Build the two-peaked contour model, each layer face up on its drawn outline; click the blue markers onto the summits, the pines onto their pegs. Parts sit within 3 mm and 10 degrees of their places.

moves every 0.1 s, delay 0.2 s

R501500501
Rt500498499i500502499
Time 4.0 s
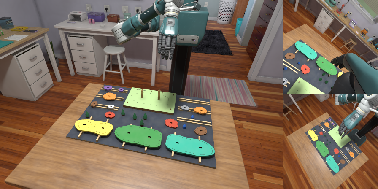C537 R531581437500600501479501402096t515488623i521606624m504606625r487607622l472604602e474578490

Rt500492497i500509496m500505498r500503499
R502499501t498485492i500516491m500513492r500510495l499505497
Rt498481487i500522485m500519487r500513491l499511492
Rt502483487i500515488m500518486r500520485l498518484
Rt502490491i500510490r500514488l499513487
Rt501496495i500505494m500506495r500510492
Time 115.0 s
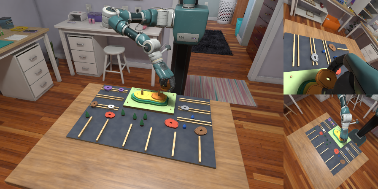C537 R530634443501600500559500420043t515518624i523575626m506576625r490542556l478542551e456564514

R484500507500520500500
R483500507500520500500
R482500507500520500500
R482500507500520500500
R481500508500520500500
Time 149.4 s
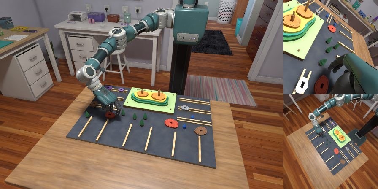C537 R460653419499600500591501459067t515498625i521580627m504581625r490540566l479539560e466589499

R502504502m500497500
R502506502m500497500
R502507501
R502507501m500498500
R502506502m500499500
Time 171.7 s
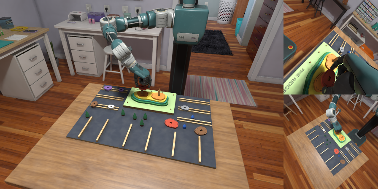C537 R499639454497600501599504486029t515521626i515586625m506544570r490540563l479539557e449581529

hold
R501500501
hold
R500501500499499500500
R500501500
R501503500
R502504501
R501504501
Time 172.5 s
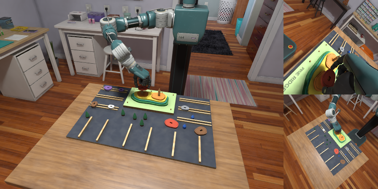C537 R499640454497600500599503487029t515521626i515586625m506544570r490540563l479539557e449581529

R501503501
R501504500
hold
R501501501
hold
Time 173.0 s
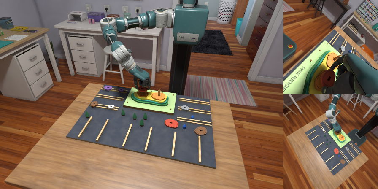C537 R499642454497600500599503487029t515521626i515586625m506544570r490540563l479539557e449582529

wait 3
R501500500
hold
R501501500
R501502501500501501500
R501502501
R501502501
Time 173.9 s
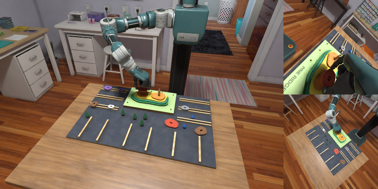C537 R499642454497600500599503487029t515521626i515586625m506544570r490540563l479539557e449582529

R501503501
R501505501
R501505501
R501504501
R501504501
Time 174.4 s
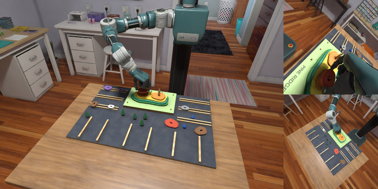C537 R499644454496600500599504486029t515521626i515586625m506544570r490540563l479539557e449582529

R501504501
R501504500
R501504500
R501504500
R501503501
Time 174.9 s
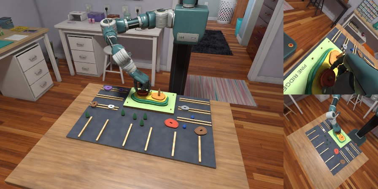C537 R499647454496600500599504486029t515521626i515586625m506544570r490540563l479539557e449583529

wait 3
Rt500502500i500498500
Rt500501500i500499500
Rt500499500i500501500
Rt500498500i500502500
Rt500497500i500503500
Rt500497500i500503500
Rt500490499i500507500m500500502r500500501l500500501
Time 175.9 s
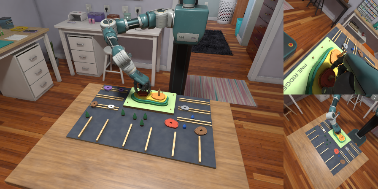C537 R499648454496600500599504486031t515520626i515587625m506544570r490540563l479539557e450584529

Rt500482498i500512500m500500503r500500502l500500502
Rt501483498i501512499
Ri501505500m500500502r500500502
Ri500499500l500500501
Rt500499500i500497500
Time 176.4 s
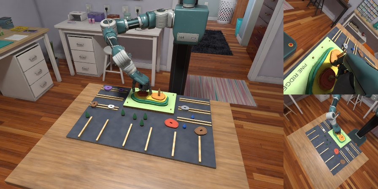C537 R498648454496600500599504486057t515501624i515602625m506543573r490540565l479539559e450584529

R501499500i500497500
R501497500i500496500
R501493500i500496500
R502489501
R502485501
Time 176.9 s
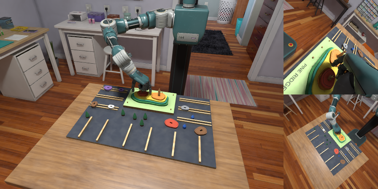C537 R498648453496600500599504486057t515499624i515598625m506543574r490540566l479539560e450584528

R502481501
R501480500
R501482501
R501486501
R502491501e500495499
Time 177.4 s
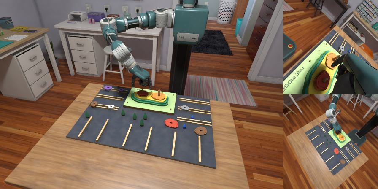C537 R499639453496600500599504486055t515499624i515595625m506543574r490540566l479539560e449582529

R502495500
hold
hold
R502500500t500502500i500498500
R504500497t500501500i500499500
R507500493
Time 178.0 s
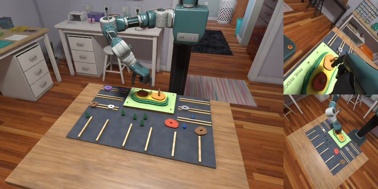C537 R499636453496600500599504486055t515499624i515595625m506543574r490540566l479539560e449580529

R509499490500501500500
R512499486500503500500
R515499482500504500500
R518500478499504500500
R521500474499505500500
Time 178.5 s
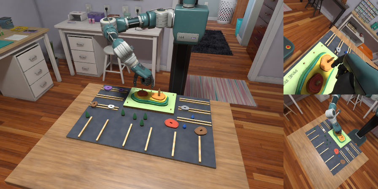C537 R501636450496600500599504485053t515500624i515593625m506543574r490540566l479539560e451580525

R524500471500507499500e513499473
R526499468500509499500
R527499465499510500500
R529500464499510500500
R529500464499510500500
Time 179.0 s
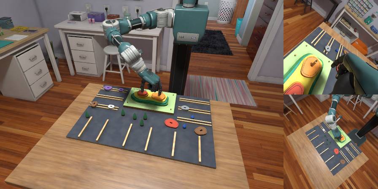C537 R511636437497600501597503476053t515500624i515593625m506543574r490540566l479539560e457580512

R529500464499510500500
R528501464499509500500e525499471
R528505466499508500500e527500471
R525514469499507500500e527506475
R521523474499506500500e525513480
